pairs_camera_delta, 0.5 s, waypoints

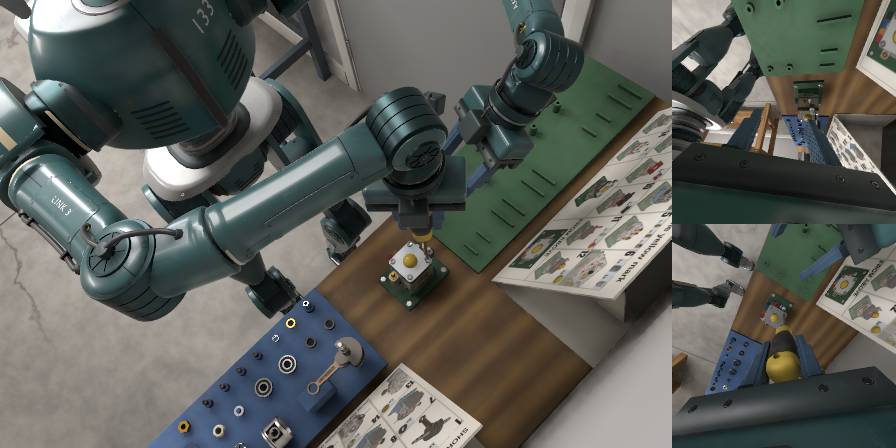R 107 -6 703, 20 40 90, 98 0 -22, 33. L 174 -77 809, -38 55 74, 34 83 -45, 60. Base. Camera 888, -20 -40 -89

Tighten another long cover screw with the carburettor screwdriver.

R: position x=+2 y=-1 z=-1 rotation rx=-12.8 ry=-25.1 rz=-56.7 grip=-33 | L: position x=+0 y=+0 z=+0 | base forward=+0 left=+0 turn_left=+0.0
